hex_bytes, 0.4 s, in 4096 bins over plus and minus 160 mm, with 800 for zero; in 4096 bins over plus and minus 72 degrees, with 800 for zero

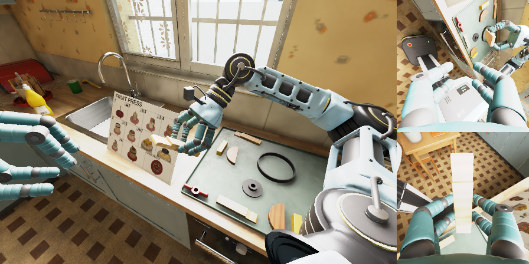R -41 282 290, -59 71 -38, -54 0 84, 25, tips 19 -21 130, 19 21 131, -19 21 130, -19 -20 130. L -209 184 145, 60 78 17, 66 -61 44, 34, tips 19 25 131, 19 -25 131, -19 -25 131, -19 25 131. Base. Head -34 40. Camera 1506, 0 64 77, 100 1 0

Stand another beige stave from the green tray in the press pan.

81184F82A8067FE806E758008008008008008008008008008008008008527CF7E87FA7F77FAB36800800800800800800800800800800800800B798247FB800800
